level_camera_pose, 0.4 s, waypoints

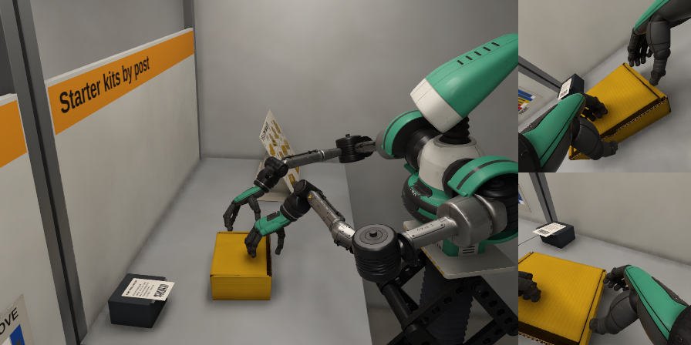R -48 722 1298, 0 87 -50, -100 4 6, 71, tips 15 4 124, 21 90 125, 4 89 126, -12 90 122, -28 92 108. L 22 721 1163, -5 100 0, 100 5 0, 54, tips 15 -13 124, 21 -82 126, 4 -81 125, -13 -82 121, -28 -83 110. Base. Camera 809, 0 38 92, 100 0 0
R488680574500587450400504506071t500500500i500500500m500500500r500500500l500500500 L505680541495600500600505500054t500500500i500500500m500500500r500500500l500500500 B500500500

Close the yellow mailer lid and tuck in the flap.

R488681574500587450400504506070t499500500i500499501 L506683541466594499594534500053t500499500i500501499m500501500
